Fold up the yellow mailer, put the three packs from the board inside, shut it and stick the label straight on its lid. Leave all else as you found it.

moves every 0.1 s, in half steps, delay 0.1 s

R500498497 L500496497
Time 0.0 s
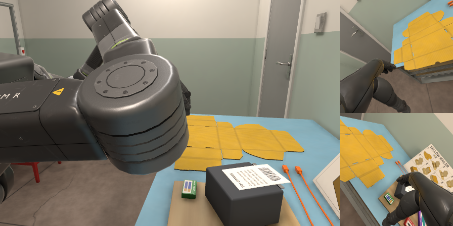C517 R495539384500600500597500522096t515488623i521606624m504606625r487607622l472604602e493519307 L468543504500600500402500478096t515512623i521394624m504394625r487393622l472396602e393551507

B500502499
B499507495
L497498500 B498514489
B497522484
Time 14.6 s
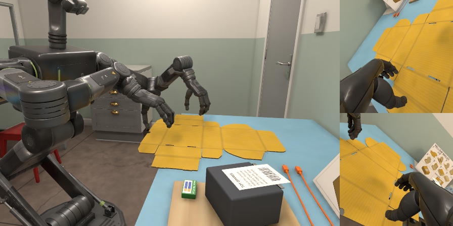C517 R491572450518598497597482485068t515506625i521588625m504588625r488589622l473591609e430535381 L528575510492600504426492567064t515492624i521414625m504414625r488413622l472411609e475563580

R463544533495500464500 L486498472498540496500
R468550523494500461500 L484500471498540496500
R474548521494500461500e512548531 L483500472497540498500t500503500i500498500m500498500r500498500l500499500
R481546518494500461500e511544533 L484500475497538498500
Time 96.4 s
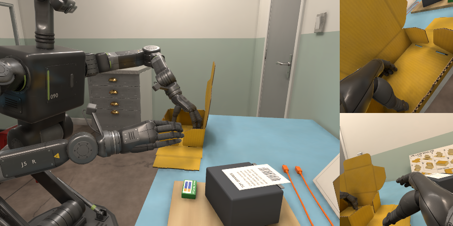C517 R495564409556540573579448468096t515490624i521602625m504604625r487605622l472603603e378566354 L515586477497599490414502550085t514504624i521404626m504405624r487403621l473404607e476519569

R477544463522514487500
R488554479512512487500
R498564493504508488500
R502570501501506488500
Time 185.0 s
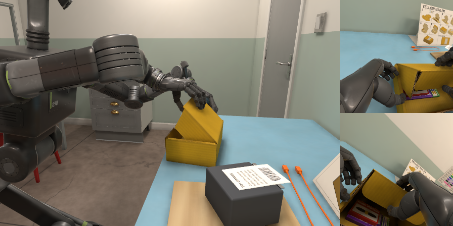C517 R521555443547587486583451475044t515517624i521576625m504577625r488575622l472575609e473510378 L531568468486570430401494514050t515486624i521421625m504421625r487420622l472418610e454569544

Rt500507499m500497499l500497500
Rt500507499
Ri500496500r500498499
Rm500498500
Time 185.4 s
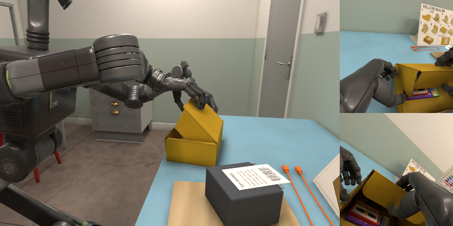C517 R522555443547587486583451474042t515518624i521574625m504575625r488574622l472572609e473510378 L531568468486570430401494514050t516486624i521421625m504421625r487420622l472418610e454569544

R492500501498500496500l500499500 Lt488505499
R478504503496498489500r500499500
R467508508495498484500t500506499m500497499
R464508511494498481500t500508499i500494499m500496499l500499500e503500522 Lt488504499
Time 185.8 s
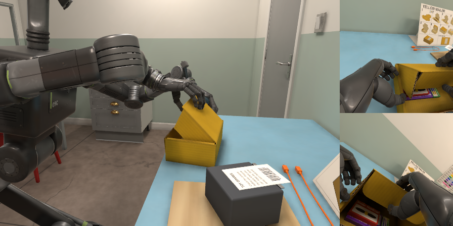C517 R521555443549586485582449475041t515519624i521574625m504575625r488574621l472571609e474511379 L531568468486570430401494514051t516486624i521421625m504421625r487420622l472418610e454569544

R468512509495500484500e503502530
R475520506497500488500t501504500i500495500r500499500 Lt489502499
R481524506501500498500t501505500i499492499m500496500
R484524505505498516500t501505499m500495499
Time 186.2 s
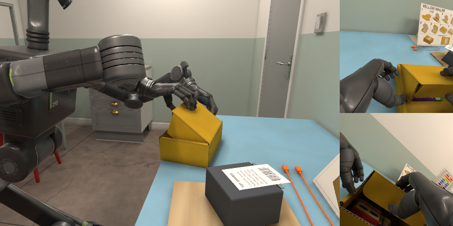C517 R515557444560578482575438477038t515522624i521575626m504575625r488573621l473570609e474511384 L531568468486570430401494514052t515488624i521421625m504421625r487420622l472418610e454569544

R485524504508498533500t501505499i500488498m500492499 Lt490500499
R488512499510500537500t500508498i500493499m500495499
R488504496510500537500t500505499i500498500m500499500e498502473 Lt490499499
R486502495510500537500t499500500i500502500m500501500r500501500e497500470 Lt490498499
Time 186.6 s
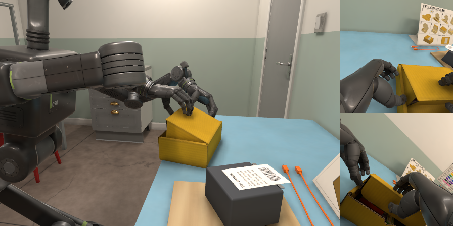C517 R512561446546588487584452476034t516524624i521572625m504572625r488573621l473570609e474514381 L531568468486570430401494514054t516489624i521421625m504421625r487420622l472418610e454569544

R488500493511500536500t500498500i500503500m500501500r500502500l500501500e496500475 Lt490497500
R490504493513500537500m500501500l500502500 Lt490496500
R494510495511500538500t500499500
R497516498510500537500 Lt490496499
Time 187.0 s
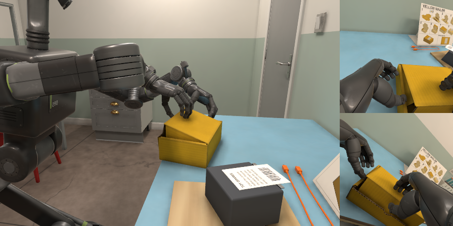C517 R509562445527596492592472473038t516523624i521575626m504577626r488574621l473571609e474514376 L531568469486570430401494514053t516489625i521421625m504421625r487420622l472418610e454569544

R498524499509500532500m500497499 Lt490495499
R497530498507500520500
R497528498503500512500m500497499 Lt490494499
R498516499i499499500m500498500
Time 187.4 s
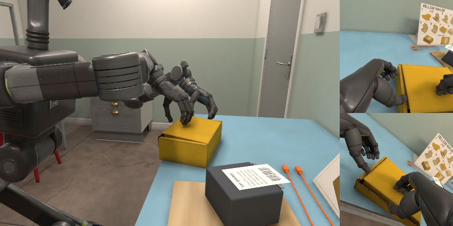C517 R507566445503600500596497472039t516522624i521576626m504575625r488575621l473572609e474519373 L531568469486570430401494515053t516488625i521421625m504421625r487420622l472418610e454569544

Rm500499500 Lt490493498
Ri499498500
Lt491493498
hold
R496502499497504488500 Lt491492499
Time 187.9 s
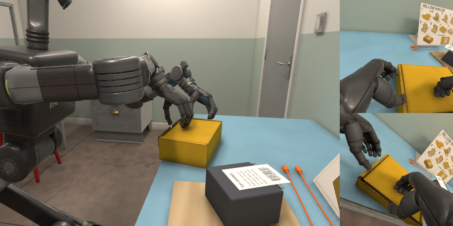C517 R507568446501600500596499472038t516522624i520576626m504574625r488575621l473572609e474520373 L531568468485570430401494515052t516488624i521421625m504421625r487420622l472418610e454569544

R492504501492506474500i500497500
R489504504488506466500i500498500 Lt491491499
R491502506487506463500e505488541
R490502507487508463500t500498501l500505500e504478545 Lt491490499
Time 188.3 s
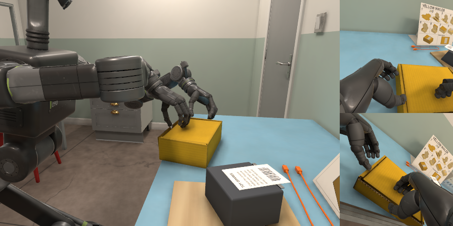C517 R507569446514599495594485470037t516522624i520574626m504574625r488575621l473572609e475520377 L531568468485570430401494515052t516488624i521421625m504421625r487420622l472418610e454569544

R489504504489508462500e502480551
R490504503489506464500i501501500
R493504502489504467500 Lt491490499
R504502498492496477500
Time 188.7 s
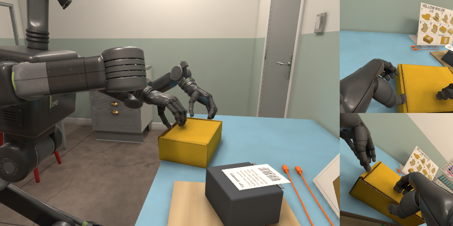C517 R506570447536593487587462468039t516520625i520574626m504574625r488575621l473577609e475517386 L531568469485570430401494515052t516487624i521421625m504421625r487420622l472418610e454569544

R513500492497488490500t499499500 Lt491489499
R519498484498484499500
R520498483500482500500 Lt491490498
R519498484500480500500
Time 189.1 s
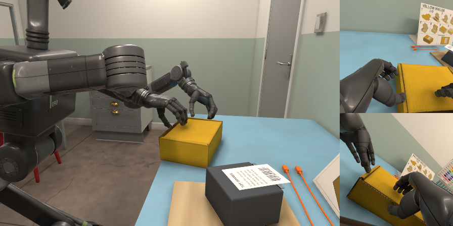C517 R508570446548586485583450475041t515518625i521575626m504574625r488575621l473577609e475516385 L531568468485570430401494515048t517483625i521421625m504421625r487420622l472418610e454569544

R518498486500478500500t500502500 Lt490495498
R512498491500484500500 Lt495501500
Rt500503500 Lt504507501
Rt500501500 Lt507508501
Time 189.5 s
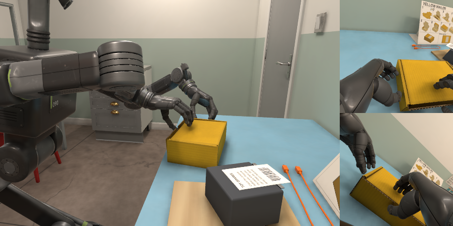C517 R512570444549587491585450486041t515519625i521575626m504574625r488575621l473577609e474514378 L531570468486571431401494515042t508477623i521421625m504421625r487420622l472418610e454569544

Lt506506501
hold
Lt503502500
Lt502502500
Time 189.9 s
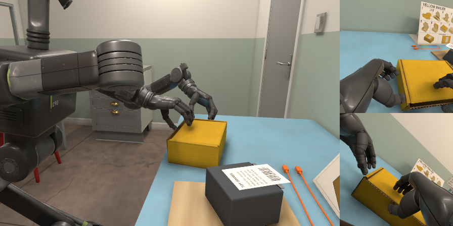C517 R511570444549586492585450486040t515520625i521575626m504574625r488575621l473577609e474514377 L531570469486571431401495514049t514485624i521421625m504421625r487420622l472418610e453569544

hold
Lt502501500
R497494498
R488480499e498482496
R482460497502500501500e495474494 L498492499
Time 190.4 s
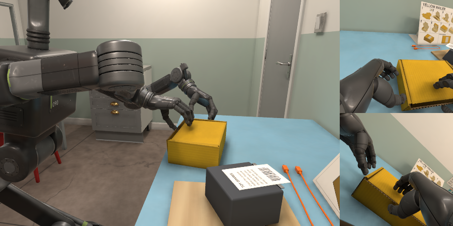C517 R511570444549587492585450486040t515520625i521575626m504574625r488575621l473577609e474514377 L531570469486571431401495514051t516487624i521421625m504421625r487420622l472418610e453569544

R480432493e490460480 L499474504
R487414478502498507500e480450460 L498458509501502498500t499499500
R496422442502498517500e468454416 L492454507507508490500
R502444407504496528500e453468383 L485456504512516484500t499502500i500497500m500497500r500497500l500497500
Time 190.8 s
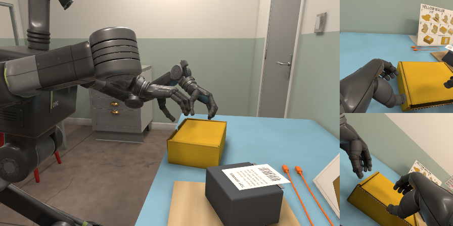C517 R508558442548588493586452486040t515520625i521575626m504574625r488575621l473577609e472506373 L531566469486571431401495515051t516487624i521421625m504421625r487420622l472418610e454568545

R504458388505496534500i500499500e442484364 L477462498516522479500
R500464386505496536500e433492373 L472464497516526475500e502490507
R492466394505496536500 L470462500518526473500e502478514
R478474402505496536500 L470462503518526476500t500503500i500497500m500497500r500497500l500497500
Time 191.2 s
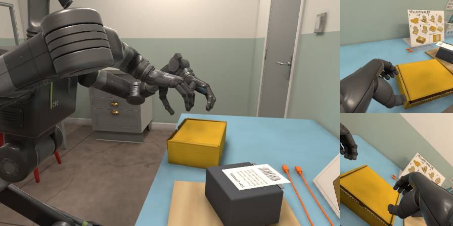C517 R508549423528596496595471487039t515520625i521574626m504574625r488575621l473577609e461502349 L527559470488579440404506528055t515488624i521418625m504418625r487418622l472415609e456564546

R465484409504494538500 L470462500518526476500t500504500i500496500m500496500r500496500l500496500
R458494412503494540500 L468466499516526475500
R458498409503496540500 L468468499516526475500
R460500403505496541500 L470466500518526476500t500503500i500498500m500498500r500498500l500499500
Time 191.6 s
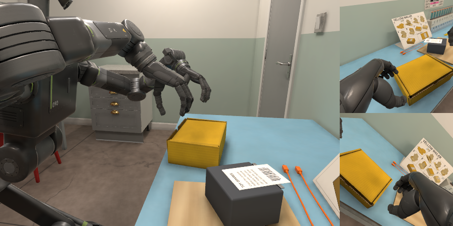C517 R502546404503600500599497490039t515520625i521574626m504574625r488575621l473577609e447503332 L522552471493587452413518546062t515492624i521415625m504414625r487414622l472411609e456559549

R464500398505496541500e440520450 L473464500518526476500t500504500i500496500m500496500r500496500l500497499
R473502395503496540500e449516462 L474468501516522479500r500497500
R506500405501496533500e470510477 L483478500509514484500
R542496417500496523500
